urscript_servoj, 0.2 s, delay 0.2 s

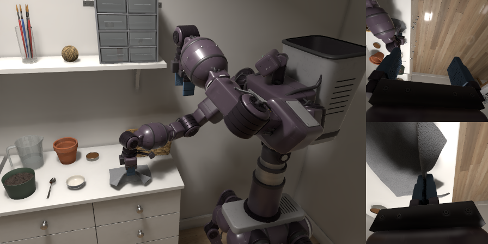R joints 54 11 -20 59 26 -100 26, 708 -118 867, 0 -2 -100, 0 100 -2, 4. L joints 103 48 -50 97 -71 115 -101, 524 76 1348, 0 0 -100, 0 100 0, 94. Torso joints 252. Camera 801 987 1686, -26 -86 -45, -96 27 4
servoj([0.9432, 0.2004, -0.3418, 1.0339, 0.4620, -1.7447, 0.4544]) # right
rq_move(244) # right
servoj([1.7900, 0.8350, -0.8663, 1.7006, -1.2321, 2.0113, -1.7637]) # left
rq_move(0) # left
set_torso([0.252])

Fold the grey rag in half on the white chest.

servoj([0.8823, 0.3020, -0.2533, 1.0831, 0.5494, -1.7394, 0.3435]) # right
rq_move(255) # right
servoj([1.7896, 0.8342, -0.8671, 1.6996, -1.2331, 2.0111, -1.7645]) # left
